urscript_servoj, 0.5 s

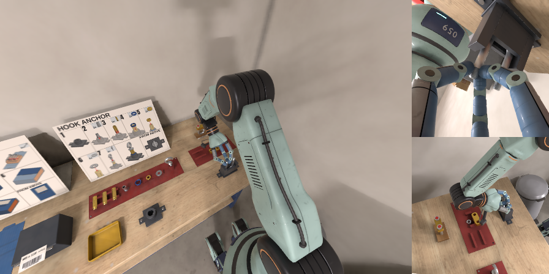R joints 3 37 94 -10 89 78, 323 -62 100, -76 -15 -63, 22 -97 -4, 4, tips 0 -18 145, 4 3 145, -6 2 145. Torso joints 230. Base. Camera 46 178 675, 60 -27 -75, -41 -91 0
servoj([0.0457, 0.6472, 1.6348, -0.1777, 1.5585, 1.3667])
rq_move(248)
set_thumb([0.000, -0.018, 0.145])
set_index([0.004, 0.003, 0.145])
set_middle([-0.006, 0.002, 0.145])
set_torso([0.230])
set_base([0.000, 0.000, 0.0000])

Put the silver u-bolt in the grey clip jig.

servoj([0.0455, 0.6714, 1.6345, -0.1781, 1.5340, 1.3716])
rq_move(228)
set_thumb([0.000, 0.001, 0.134])
set_index([-0.020, -0.012, 0.124])
set_middle([0.019, -0.011, 0.124])
